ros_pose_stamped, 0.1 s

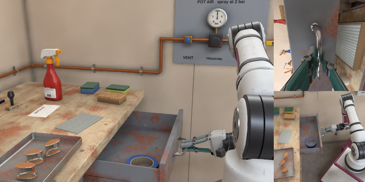R 105 -439 51, 67 -70 -26, -18 18 -97, 10. Camera 729 300 571, -47 -83 -30, -87 49 -1
pose: {position: {x: 0.1054, y: -0.4387, z: 0.0510}, orientation: {x: -0.298, y: 0.734, z: -0.566, w: 0.227}}
gripper: {position: 0.0105}

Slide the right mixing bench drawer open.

pose: {position: {x: 0.1019, y: -0.4316, z: 0.0496}, orientation: {x: -0.299, y: 0.735, z: -0.562, w: 0.232}}
gripper: {position: 0.0005}
